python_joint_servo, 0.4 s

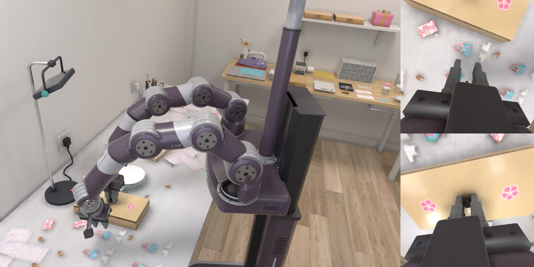R joints -19 62 24 59 0 34 -56, 520 -30 62, 0 0 -100, 96 -27 0, 17. L joints 4 49 40 56 32 44 -125, 517 139 104, -4 -37 -93, -99 10 0, 26. Torso joints 755. Base. Camera 233 968 986, -4 -86 -51, -100 1 7
right.servo_j([-0.333, 1.079, 0.422, 1.035, 0.001, 0.600, -0.970])
right.gripper.move(0.017)
left.servo_j([0.070, 0.849, 0.691, 0.980, 0.557, 0.769, -2.180])
left.gripper.move(0.026)
torso.move(0.755)
base.move(0.000, 0.000, 0.000)

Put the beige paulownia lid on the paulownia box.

right.servo_j([-0.335, 1.085, 0.420, 1.030, 0.001, 0.603, -0.968])
right.gripper.move(0.007)
